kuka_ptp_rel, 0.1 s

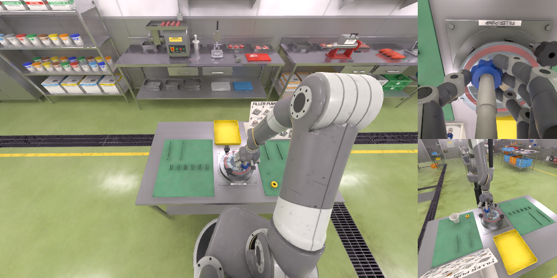R joints -18 31 3 125 -10 28 -96, 462 150 127, 0 0 -100, -39 92 0, 47, tips 0 -37 175, 30 17 178, 0 33 178, -30 18 178. Torso joints 906. Base. Camera 8 187 911, 55 25 -80, 41 -91 0

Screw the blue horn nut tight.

PTP_REL {A1 -1.83, A2 0.10, A3 -2.15, A4 -0.03, A5 2.88, A6 0.03, A7 7.36}
GRIP(32.4)
